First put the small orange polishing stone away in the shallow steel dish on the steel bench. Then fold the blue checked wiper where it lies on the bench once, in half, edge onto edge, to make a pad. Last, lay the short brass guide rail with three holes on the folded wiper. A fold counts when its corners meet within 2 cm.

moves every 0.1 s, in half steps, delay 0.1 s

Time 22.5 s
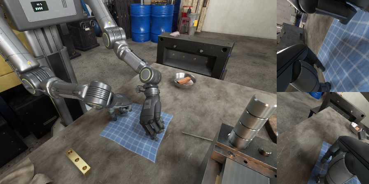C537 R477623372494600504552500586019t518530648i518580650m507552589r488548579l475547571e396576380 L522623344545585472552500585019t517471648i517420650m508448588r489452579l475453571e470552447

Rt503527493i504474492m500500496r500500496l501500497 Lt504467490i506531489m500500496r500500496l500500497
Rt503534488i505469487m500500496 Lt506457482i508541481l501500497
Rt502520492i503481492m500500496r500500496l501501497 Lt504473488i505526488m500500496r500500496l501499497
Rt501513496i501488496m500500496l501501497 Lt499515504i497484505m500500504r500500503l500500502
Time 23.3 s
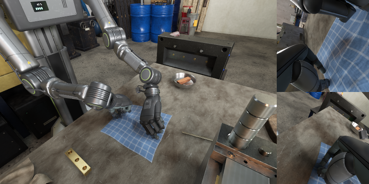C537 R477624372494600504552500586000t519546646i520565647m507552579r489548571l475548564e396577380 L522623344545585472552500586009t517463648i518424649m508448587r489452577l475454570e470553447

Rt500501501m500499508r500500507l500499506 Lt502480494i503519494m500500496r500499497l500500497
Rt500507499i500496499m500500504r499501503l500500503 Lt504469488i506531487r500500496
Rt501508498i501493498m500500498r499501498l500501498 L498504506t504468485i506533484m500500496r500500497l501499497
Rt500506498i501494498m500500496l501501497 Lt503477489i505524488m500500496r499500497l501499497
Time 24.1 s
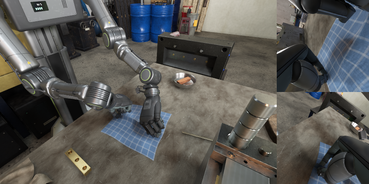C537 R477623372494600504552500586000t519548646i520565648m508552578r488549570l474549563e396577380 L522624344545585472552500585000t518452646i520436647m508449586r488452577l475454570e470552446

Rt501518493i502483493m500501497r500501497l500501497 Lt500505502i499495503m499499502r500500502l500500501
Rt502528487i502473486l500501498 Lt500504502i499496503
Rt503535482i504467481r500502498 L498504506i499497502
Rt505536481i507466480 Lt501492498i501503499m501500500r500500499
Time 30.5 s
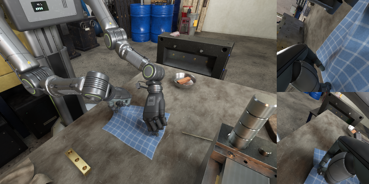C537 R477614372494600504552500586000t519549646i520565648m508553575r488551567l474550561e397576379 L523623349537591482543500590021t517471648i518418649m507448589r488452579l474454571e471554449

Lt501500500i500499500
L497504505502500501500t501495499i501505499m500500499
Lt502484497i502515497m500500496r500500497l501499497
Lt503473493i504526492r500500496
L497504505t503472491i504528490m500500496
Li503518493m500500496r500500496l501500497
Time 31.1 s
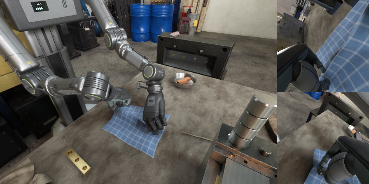C537 R477614371494600504552500586000t519549646i520565648m508553575r488551567l474550561e397576379 L523624350537591483543500590000t519454644i521435645m507448585r488452576l475453568e472554448

Lt501491498i501508498m500500496
Lt502488496i502511496m500500496r500500497l500500497
Lt501488496i501511496m500500496r500499497l500500497
Lt501491498i501509498r500499497
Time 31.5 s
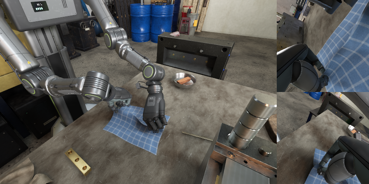C537 R477614372494600504552500586000t519549646i520565648m508553575r488551567l474550561e397576379 L523624350537591483543500590000t519453644i520435645m508448580r489452572l475453565e472553448

Lt501490497i501510497m500500497r500499497l500499497
Lt501488496i502512496m500500497r499499497
Lt502480492i503519492m500499497
Lr499499498l500499499
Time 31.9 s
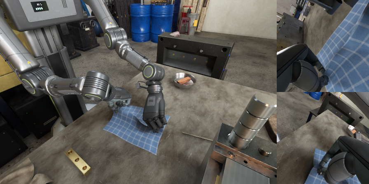C537 R477614372494600504552500586000t519549646i520565648m508553575r488551567l474550561e397576379 L523624350537591483543500590000t518453645i520436646m508448576r488451568l474452562e472553448

Lt504469485i506529484r500498499
R499498502 Lt505467484i507531483r500498499l500499499
Lt505466483
Li507532482r500499499
Lt505466483i507533482
Lt505465483
Li507533481
Lt505464482i507534481
hold
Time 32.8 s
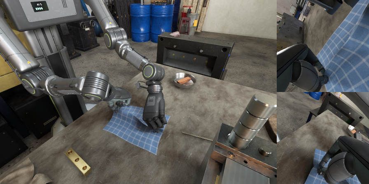C537 R477614372494600504552500586000t519549646i520565648m508553575r488551567l474550561e397576379 L523623350537591483543500590000t519452646i520436648m508447575r488449567l474450561e472553448

hold
Lt505464481i507535480
hold
Lt505463481
hold
R499496502 L498500503
R500492500 L499492502
R499484497 L497478501
R499474494 L498454496
R497464493 L494432494t503470486i505529485m500499499r500499499l500499499
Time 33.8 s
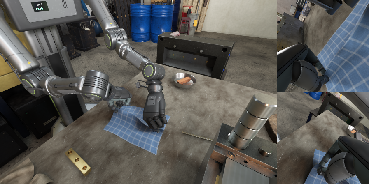C537 R477612371494600504552500586000t519549646i520565648m508553575r488551567l474550561e397575378 L523621349536592483543500590000t519452646i520436648m508447575r488449567l474450561e471554449

R496456492 L496418492t502477491i504522490m500499498r499499498l500499498
R495452489 L494414491t501483494i502517493l500499499
R496448485 L496414485t502480493i503519492
R495444475 L494416477r500500501
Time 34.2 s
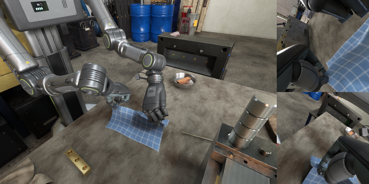C537 R476604369494600504552500586000t519549646i520565648m508553575r488551567l474550561e398574375 L522607347537591483543500590000t518453647i519436648m508446573r487448565l473449559e470554448

R491438463 L491418463t502483494i503517494m500500501l501501501
R488436449 L488422449i503517493
R487440436 L486436438
R486452433 L484450434t502482493i503518493
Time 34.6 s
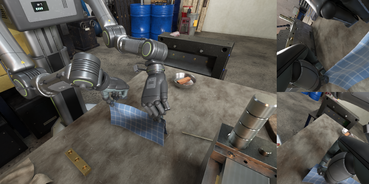C537 R475594361494600503552500586000t519549646i520565648m508553575r488551567l474550561e398570366 L521594339536592483543500590000t518453647i519436648m508446574r488448566l474450560e472546441

R487468443 L487466443
R490482460 L489480462t502479492i504520492
R495496482502500501500 L496494485t503474489i505524488
R502508501502500504500 L501508503t502477491i503521490
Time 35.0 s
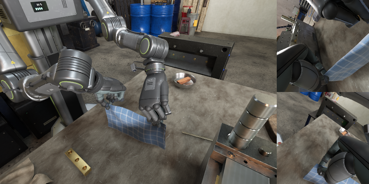C537 R473590352494600504552500586000t519549646i520565648m508553575r488551567l474550561e397566358 L519591330536592483543499590000t520453647i523437649m508446574r488448566l474450560e473537435

R507522514503500507500 L506520516t500482493i499517492
R512532525504500508500 L508532527
R517536533505500511500 L513536538i503518493
R522532543506500509500 L518530545
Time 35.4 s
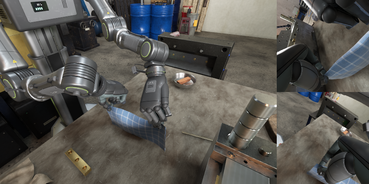C537 R475595355489599507552500586000t519549646i520565648m508553575r488551567l474550561e399567361 L521595334536592483543500590000t517453647i519436649m508446574r488448566l474450560e473540437

R525524553504500508500 L521524555
R526518558503500507500 L523516559
R527512561503500507500 L526512563t503481493
R528512559503500507500 L526512563
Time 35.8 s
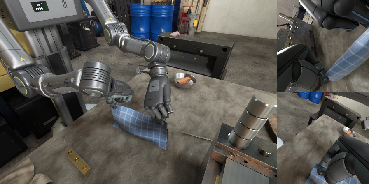C537 R479599364484598510552500586000t519549646i520565648m508553575r488551567l474550561e404567368 L525599343537591483543500590000t517453647i519436649m508446574r488448566l474450560e474548444

R527516556504502505500 L525518560
R527522554504500505500 L524524554
R523530552504500508500 L523530552
R521538548504500508500 L520538549
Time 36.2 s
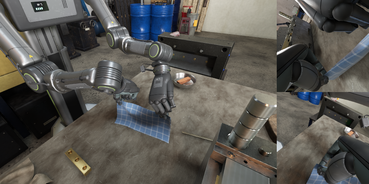C537 R484603374480597512552500586000t519549646i520565648m508553575r488551567l474550561e409566374 L530603352536591483543500590000t517453647i519436649m508446574r488448566l474450560e475554451

R521544545506500509500 L519542544
R520548539506500509500 L517548543
R517548535506500509500 L515548536
R515546529506500509500 L511546531
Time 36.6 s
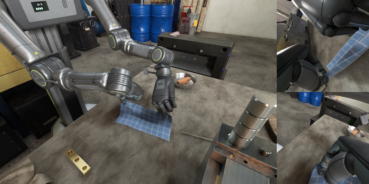C537 R487611381474595515552500586000t519549646i520565648m508553575r488551567l474550561e413564378 L533611359536591483543500590000t517453647i519436649m508446574r488448566l474450560e476557456

R508536520504502508500 L508536524
R504524515 L505524518
R502512508 L502510508
R498504506500500500500
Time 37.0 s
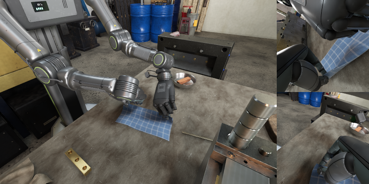C537 R488617384471594518552500585000t519549646i520565648m508553575r488551567l474550561e416562378 L534617362536591483543500590000t517453647i519436649m508446574r488448566l474450560e476559458

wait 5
L497498501
hold
hold
hold
R501500506t505535482i507466481 L500498507t503482493i503517493m500501501r500501500l500500501
R504502512t502523490i504476489m500500502r500498503l501498502 L501502513t502488496i502511496m500502504r500501502l500500503
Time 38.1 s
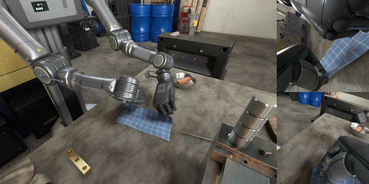C537 R488617384471594518552500585000t519549646i520565648m508553575r488551567l474550561e416562379 L534617362536592483543500590000t517453647i519436649m508446574r488448566l474450560e476558458

R506502516t500502499i500496499m500499509r500498504l502496505 L505504518t501500499i500499499m500504507r500501505l502504505
R507504519t499493502i499504502m500499508r500499507l501497509 L507504519t501503500i500497500m500500509r500503510l501502506
R505504518t499488502i498509502m500499510r500499505 L507504519t501507501i499492501m500500506r500503509
R505504518t499491502i498507502m500500506 L505504518t501506501i499494501m500500504l500500503
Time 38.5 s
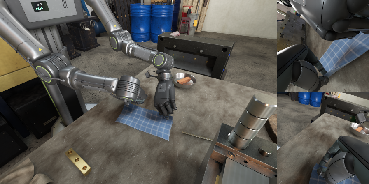C537 R490618386471594518552500585000t518545647i519567649m508552582r488549573l475546567e417562380 L536618364536591483543500590000t518455647i520434649m508448582r488451574l474453566e477560460

R505504518t500493501i499506500m500499504r500500502l500500502 L505504518t500506501i499494501m500500503
R505502518t500501500i500500499m500500502r500500502 L505500518t500501500i500499500r500500502l500500502
R504494515t501498499i500502499r500500502 L504492515t500503500i500496500m499500503l501500502
R501480510t500501500i500501500r500500502 L504482512t500501500i500499500
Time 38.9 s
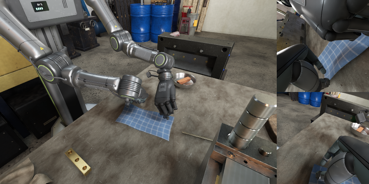C537 R491619389471594518552500585006t518538648i519573649m508552588r489549576l474546571e418561382 L537619367536591483543500590005t518461648i519428650m508448586r488452578l474453569e477561462

R499456504t500496500i499504500r500500502 L508466510t500504500i499496500l501500502
R494438498499500497500t500498500r500499502 L517452511504498501500t500501500i499499500
R482426481497502493500t500495500i500505500 L539444514512498501500t500504500i499496500l500501501
R467430459496504492500t500499500i500501500 L562442515519498500500t500506500i500493500
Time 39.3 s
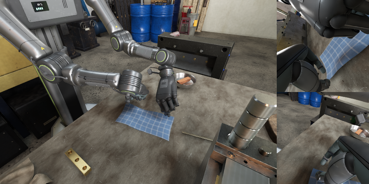C537 R491612390472594517552500585011t518535648i518576649m508552588r489548578l474546571e417563382 L539613369536592484542499591008t518463648i518426649m507448588r488452579l475453571e479559462

R452446432494504491500t500496500i500504500 L581448515523496501500t500507500i500492500
R440468413494504491500t500499500i499501500 L588454515525494502500
R431484397492504490500t500495500i499505500 L575462514521494502500
R424494390492504490500t500499500i500501500 L557470511516496501500
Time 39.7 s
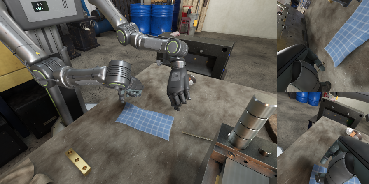C537 R484603378478596514554500584015t518532648i518579649m508552588r489548578l474546571e408568375 L553606372536593497540487591019t518470648i519418649m507448588r488452579l474454571e492543456

R421496388492504490500t500496500i500504500 L529480510
R421498388492504490500t500499500i500501500
R422498386492504490500t500496500i500505500 L499494504
R424498387492504490500t500499500i500501500
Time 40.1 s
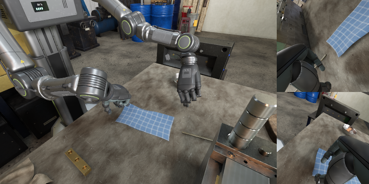C537 R472603358485598510557500582020t517529648i518582649m508552588r489548578l474546571e394570362 L558603373535594503539483590019t518470648i518418649m507449588r488452579l474454571e496536454

R424498387493504488500t500496500i500504500
R425498388493504488500t501498500i500501500
R424500390491504489500t501497500i500503500
R426506391491506489500t500499500i500501500
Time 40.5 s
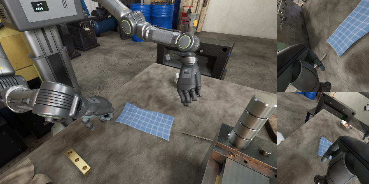C537 R459603338492599507559499581025t518526648i518585649m508552588r489548578l474546571e380569349 L559603373535594503539483590019t518470648i518418649m507449588r488452579l474454571e496536454

R432520400491506489500t500498500i500502500
R439536411491504492500
R453542433493502493500
R468536455494502494500
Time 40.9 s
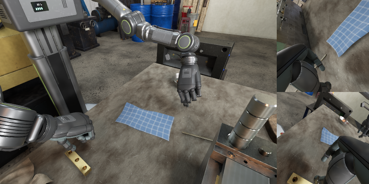C537 R449607321498600502561499579027t518524648i518587649m508552588r489548578l474546571e368567341 L558603373535594503539483590019t518470648i518418649m507449588r488452579l474454571e496536454

R482524476
hold
hold
hold
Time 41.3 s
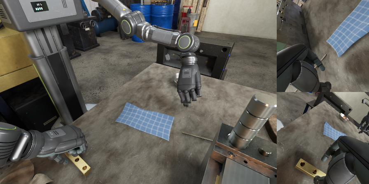C537 R446612316500600501561499579028t518524648i518587649m508552588r489548578l474546571e365566340 L559603373535594503539483590019t518470648i518418649m507449588r488452579l474454571e496536454

hold
hold
L497496505
L497496508
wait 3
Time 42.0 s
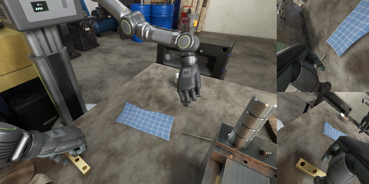C537 R446612316500600500561499579028t518524648i518587649m508552588r489548578l474546571e365567340 L559603374535594503539483590019t518470648i518418649m507449588r488452579l474454571e496537454

hold
R498506503i500499500
R498516503t500502500
R496530502t500504500i500498500
R497540501500502500500t501513498i501489498m500500498r500500498l500501498
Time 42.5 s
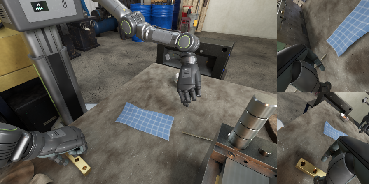C537 R446613316500600500561499579027t518525648i518587649m508552588r489548578l474546571e365567341 L559603374535594503539483590019t518470648i518418649m507449588r488452579l474454571e496537455

R497544501t500502500i500498500m499500500r499500500l501500500
R499540502t500506499i500494499m500500499r500500499l501500500
R498528503t499495501i499503501m500500501r500500501l500500501
R498518503r500500501l500500501
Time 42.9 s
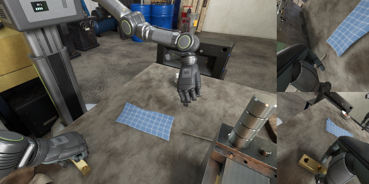C537 R445621316500600501562499578017t518532647i519581648m507552587r488548578l475546570e366568342 L559603374535594503539483590019t518470648i518418649m507449588r488452579l474454571e496537455

hold
hold
hold
R501498503t500502500i500499500
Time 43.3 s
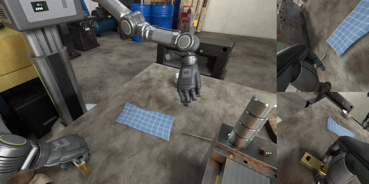C537 R445623316500600501562499578022t518528648i518583649m508552588r488548579l475546571e366569343 L559603374535594503539483590019t518470648i518418649m507449588r488452579l474454571e496537455

Rt500506500i500495500
Rt500509500i500492500
Rt500511500i500489500
Rt500501500i500497500
Rt501515495i502485495m500500498r500500498l500500498
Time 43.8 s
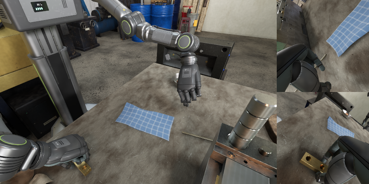C537 R445623316500600501562499578011t518535649i518577650m508552588r488548579l475546571e366569343 L559603374535594503539483590019t518470648i518418649m507449588r488452579l474454571e496537454

Rt503530488i505471488m500500496r500500496l501500497
Rt505541481i507461481
Rm500500496r500500496l501501497
Rt505541482i508461481m500500496r500500497l501501497
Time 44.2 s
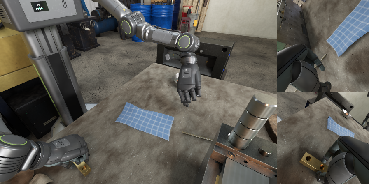C537 R445623316500600501562499578009t518537647i519575649m508552584r488548575l475546568e366569343 L559603373535594503539483590019t518470648i518418649m507449588r488452579l474454571e496537454

Rm500500496r500500497l501501497
Rm500500496r500501497l500501497
hold
Rt506541481m500500496r500501497l500500497
